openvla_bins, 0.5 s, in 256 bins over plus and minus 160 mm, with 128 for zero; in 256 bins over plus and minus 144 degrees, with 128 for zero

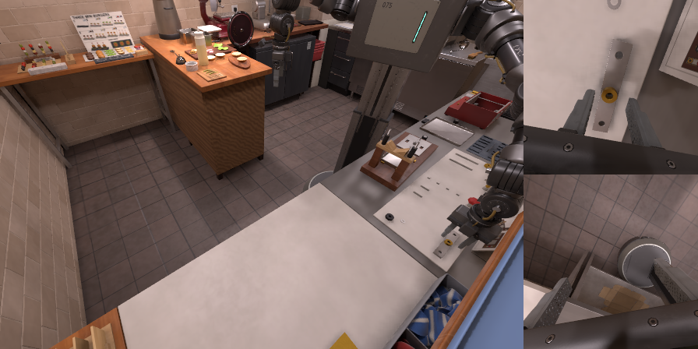R 76 -436 989, -1 71 71, 23 -69 69, 110. L 649 218 737, 0 71 71, 59 58 -57, 42. Base. Camera 1580, 0 -70 -71

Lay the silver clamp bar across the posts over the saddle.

128 128 128 128 128 128 255 127 140 140 128 128 128 99 128 128 128
